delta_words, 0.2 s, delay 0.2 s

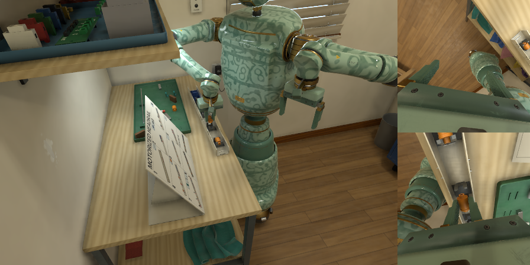R 13 668 969, -4 98 18, -97 0 -24, 23. L 309 488 684, 1 100 -1, -67 1 74, 110. Base. Camera 735, -4 61 79, 100 6 0

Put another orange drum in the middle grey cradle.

R right 1 down 2 near 2 tipaway 0 close 23 L right 0 B500500500
